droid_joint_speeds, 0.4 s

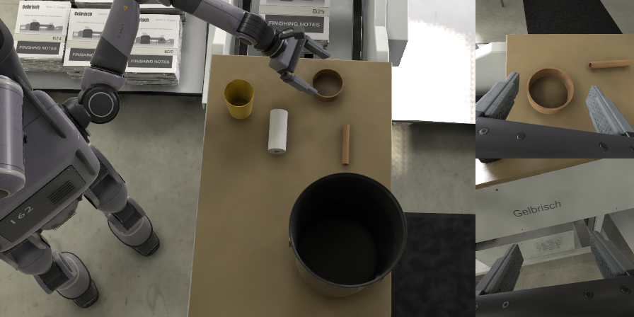R joints -12 42 62 142 -74 92 -12, 296 -323 1161, 65 59 -47, 67 -74 0, 94. L joints 57 127 -70 101 -80 25 10, 315 716 1145, 72 39 -58, 48 -88 0, 94. Torso joints 436. Camera 838 98 2827, -27 18 -94, 65 75 -4

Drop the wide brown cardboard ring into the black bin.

[0.00, 0.00, 0.00, 0.00, 0.00, 0.00, 0.00, 0.00, -0.07, -0.21, -0.07, -0.18, -0.08, -0.13, 0.03, 0.00, 0.000]
